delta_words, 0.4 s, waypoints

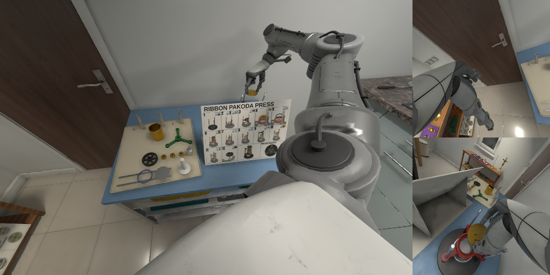R 258 426 688, 3 99 -13, -96 -1 -28, 32, tips 13 17 134, 17 82 135, 7 49 68, -11 46 60. L -560 177 175, 0 100 0, 57 0 -82, 104, tips 9 10 133, 25 -112 135, 7 -113 135, -11 -113 131. Base. Head -35 50. Camera 642, 0 77 63, 100 0 0

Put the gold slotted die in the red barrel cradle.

R down 80 tipaway 1 close 15t501510499i500491498m500500501r500500501 L near 1 tipaway 0 B500500500 E500500
